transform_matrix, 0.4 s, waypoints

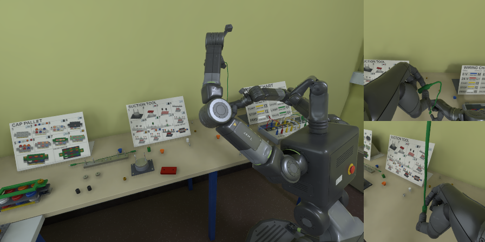R 527 68 996, 0 56 -83, 100 0 0, 8, tips 18 29 106, 18 61 108, 6 43 74, -10 41 66, -21 39 59. L 527 120 1302, -1 -64 -76, -100 0 1, 1, tips 18 -34 107, 19 -56 108, 6 -45 63, -10 -43 56, -22 -42 51. Base. Camera -174 780 1496, 77 -44 -46, -53 -85 -6
right matrix: 0.005 1.000 -0.001 0.527 0.828 -0.004 0.560 0.068 0.560 -0.003 -0.828 0.996; gripper: 0.008; thumb: 0.018 0.029 0.106; index: 0.018 0.061 0.108; middle: 0.006 0.043 0.074; ring: -0.010 0.041 0.066; little: -0.021 0.039 0.059
left matrix: 0.002 -1.000 -0.006 0.527 -0.765 0.003 -0.644 0.120 0.644 0.006 -0.765 1.302; gripper: 0.001; thumb: 0.018 -0.034 0.107; index: 0.019 -0.056 0.108; middle: 0.006 -0.045 0.063; ring: -0.010 -0.043 0.056; little: -0.022 -0.042 0.051
base: 0.000 0.000 0.000

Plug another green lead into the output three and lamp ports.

right matrix: 0.000 1.000 -0.009 0.526 0.831 0.005 0.557 0.068 0.557 -0.008 -0.831 0.996; gripper: 0.000; thumb: 0.018 0.035 0.106; index: 0.019 0.053 0.108; middle: 0.006 0.044 0.073
left matrix: 0.001 -1.000 -0.005 0.527 -0.765 0.003 -0.644 0.120 0.644 0.005 -0.765 1.302; gripper: 0.000; thumb: 0.018 -0.038 0.105; index: 0.020 -0.052 0.106; middle: 0.006 -0.044 0.063; ring: -0.010 -0.042 0.056; little: -0.021 -0.041 0.051
